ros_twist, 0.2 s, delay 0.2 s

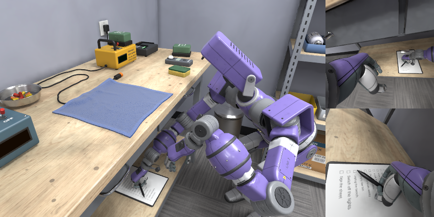R 659 -199 4, -8 -1 -100, 99 7 -8, 1, tips 18 34 107, 19 56 108, 6 45 64, -10 42 57. L 560 116 444, -24 -15 -96, -93 31 18, 37, tips 15 -21 124, 21 -73 125, 4 -73 125, -12 -74 122. Camera 841 687 1039, -30 -82 -49, -94 35 0

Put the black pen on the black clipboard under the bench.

right_twist: {linear: {x: 0.002, y: -0.001, z: 0.000}, angular: {x: 0.00, y: 0.00, z: 0.00}}
right_gripper: {position: 0.003}
right_thumb: {thumb_x: 0.000, thumb_y: -0.015, thumb_z: 0.003}
right_index: {index_x: 0.000, index_y: 0.016, index_z: 0.003}
right_middle: {middle_x: 0.000, middle_y: 0.000, middle_z: 0.000}
right_ring: {ring_x: 0.000, ring_y: 0.000, ring_z: 0.000}
left_twist: {linear: {x: 0.000, y: 0.000, z: 0.000}, angular: {x: 0.00, y: 0.00, z: 0.00}}
left_gripper: {position: 0.037}
left_thumb: {thumb_x: 0.000, thumb_y: 0.000, thumb_z: 0.000}
left_index: {index_x: 0.000, index_y: 0.000, index_z: 0.000}
left_middle: {middle_x: 0.000, middle_y: 0.000, middle_z: 0.000}
left_ring: {ring_x: 0.000, ring_y: 0.000, ring_z: 0.000}
